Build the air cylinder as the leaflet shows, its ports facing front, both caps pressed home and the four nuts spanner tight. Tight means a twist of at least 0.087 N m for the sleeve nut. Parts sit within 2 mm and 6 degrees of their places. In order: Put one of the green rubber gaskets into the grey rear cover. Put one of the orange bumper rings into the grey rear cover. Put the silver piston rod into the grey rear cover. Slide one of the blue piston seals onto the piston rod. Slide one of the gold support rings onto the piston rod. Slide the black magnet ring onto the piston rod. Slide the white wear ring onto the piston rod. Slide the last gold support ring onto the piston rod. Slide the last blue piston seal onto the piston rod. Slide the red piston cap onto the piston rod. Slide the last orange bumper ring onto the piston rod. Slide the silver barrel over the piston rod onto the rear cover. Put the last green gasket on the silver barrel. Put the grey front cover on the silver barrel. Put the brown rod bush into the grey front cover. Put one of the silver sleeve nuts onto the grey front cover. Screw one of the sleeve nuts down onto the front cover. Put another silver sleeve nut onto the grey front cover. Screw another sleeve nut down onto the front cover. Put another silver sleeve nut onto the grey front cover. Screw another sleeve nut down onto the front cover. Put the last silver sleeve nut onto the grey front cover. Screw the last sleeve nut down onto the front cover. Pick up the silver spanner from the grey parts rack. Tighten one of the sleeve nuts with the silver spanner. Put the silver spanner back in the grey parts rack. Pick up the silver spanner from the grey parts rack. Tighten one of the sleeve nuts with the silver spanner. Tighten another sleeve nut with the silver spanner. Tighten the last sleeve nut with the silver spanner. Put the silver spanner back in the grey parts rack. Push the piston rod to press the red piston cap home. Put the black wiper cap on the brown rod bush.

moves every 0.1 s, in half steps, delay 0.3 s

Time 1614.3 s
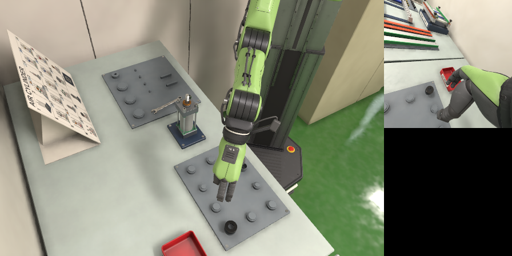C551 R530681342505600508467509406068t515506624i524590625m506589625r490540566e549633432

R507508474492494503500i500499500r500500501
Rt500498500
Ri500499500
R500500500
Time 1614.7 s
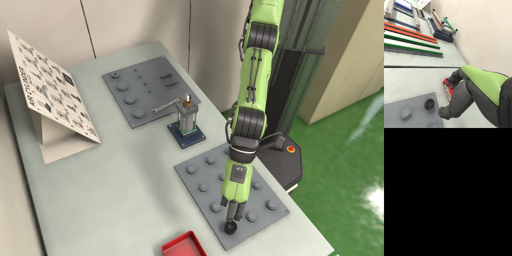C551 R533684332500600501476501403058t515511624i524584625m506583625r490541566e551625426

hold
hold
hold
hold
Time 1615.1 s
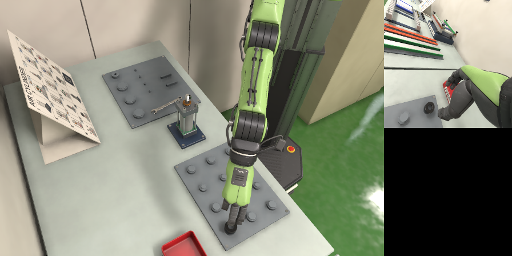C551 R533685331500600500476500403059t515510624i524583625m506584625r490540566e551625425

hold
hold
R501500499
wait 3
R501502501
R501514501e500516500
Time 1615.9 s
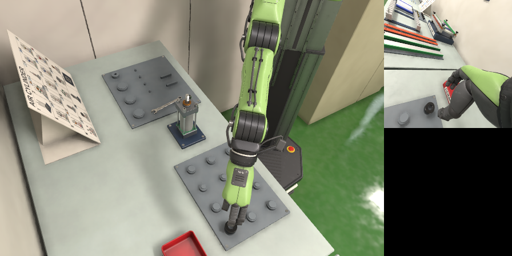C551 R533685330500600500476500403059t515510624i524583625m506584625r490540566e551624425

R500532500e500532500
R500548500e500542497
R499552499e500540497
R499548499e500538497
R500542500e499540499
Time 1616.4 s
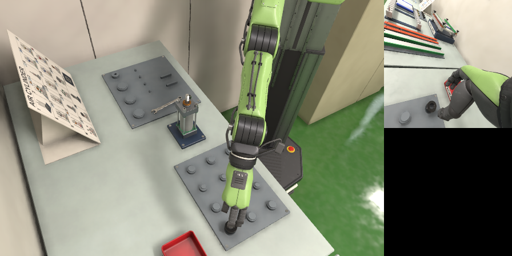C551 R533691331500600500476500403059t515510624i524583625m506584625r490540566e551630425

R501540501e500542500
R501540501e500540500
R500538500e500538500
R500536500e500540500
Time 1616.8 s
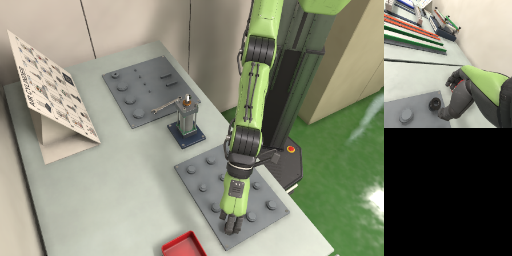C551 R533701331500600500476500403059t515510624i524583625m506584625r490540566e551638425

R500528500e500544503
R500516500e500534503
hold
hold
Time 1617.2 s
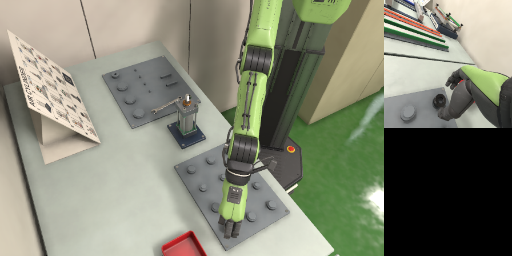C551 R533708331500600500476500403059t515510624i524583625m506584625r490540566e551647425

hold
hold
Rt500503500i500497500m500497500
R503500500501498501500t500505500i500495500m500495500
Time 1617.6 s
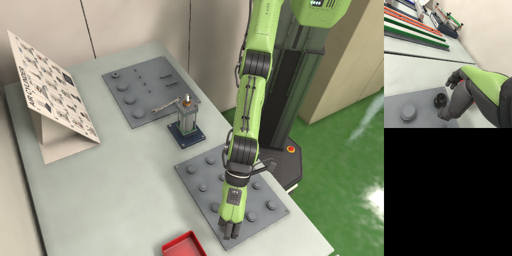C551 R533708331500600500476500403059t515510624i524583625m506584625r490540566e551648425

Rt500505500
Rt500505500m500498500r500500499
Rt501513498i500494499m500494499r500500497
Rt500503500i500498500m500498500r500500499
R500502500t500497500i500501500m500500501r500500501
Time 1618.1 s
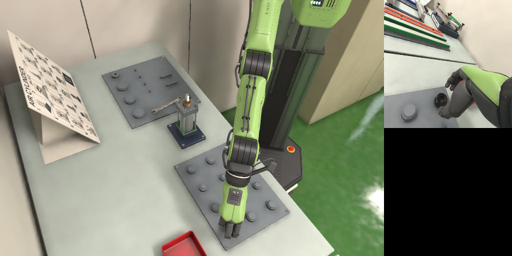C551 R533708331500600500477500403049t515515624i524579625m506579625r490540566e551648425

R500510500t499493501e500512500
R500524500e501528501
R500536500e500540503
R500534500e500536500
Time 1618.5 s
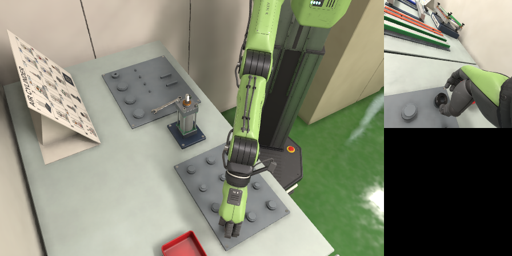C551 R533709331500600500477500403046t515517624i524578625m506578626r490540566e551649425

R500522500e500522500
hold
hold
Rt500502500m500498500
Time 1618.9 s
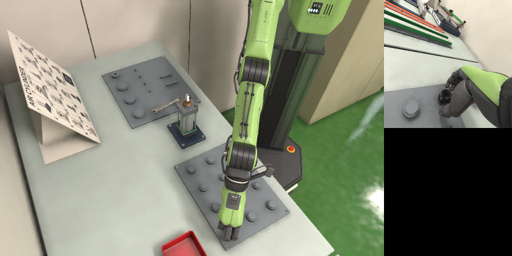C551 R533716331500600500477500403047t515515625i524578625m506578626r490540566e551656425

Rt500506500i500495501m500494500
Rt500506500
Rt500505500i500495500m500494500
Rt500505500i500493500m500494500
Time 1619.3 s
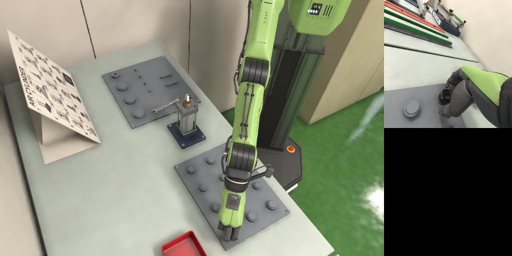C551 R533716331500600500477500403044t515518625i524577625m506575626r490540566e551656425

Rt500504500i500493500m500494500
Rt500505500i500494500m501499500
Rt500504499i500497499m500497499
Rt501510497i499495498m500494497r500500498
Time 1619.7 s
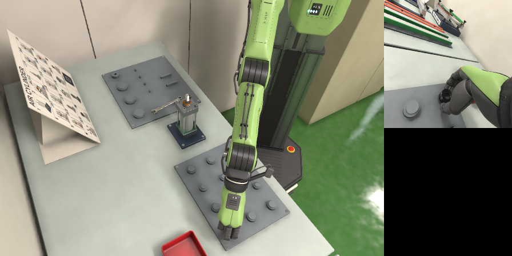C551 R533716331500600500477500403032t515523625i524570626m506570626r490540566e551656425

Rt501513497i499493498m500492497r500500497
Rt501512497r500500497
Rr500500497
Rr500500497
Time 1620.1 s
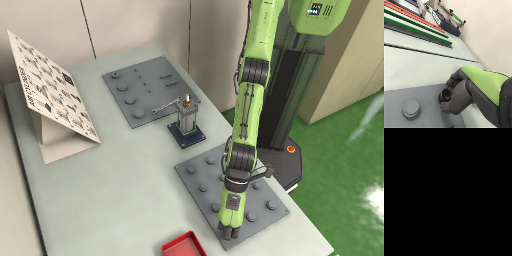C551 R533716331500600500477500403029t515525624i524569625m506568625r490540564e551656425

Rr500500497
hold
Rr500501497
R500492500e500494500
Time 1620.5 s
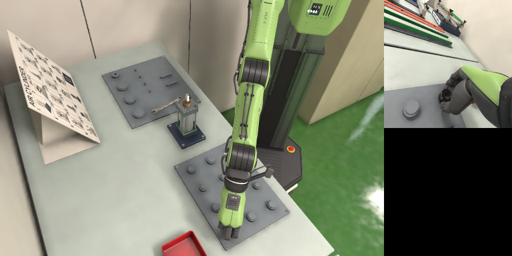C551 R533716331500600500477500403028t515525624i524568626m506568625r490541561e551656425

R500480500e500482500
R501466501t501512497i499493498r500501498e501468501
R501462501t501511498e501462501
R500470500r500501499e500468500
Ri499494499e500484500
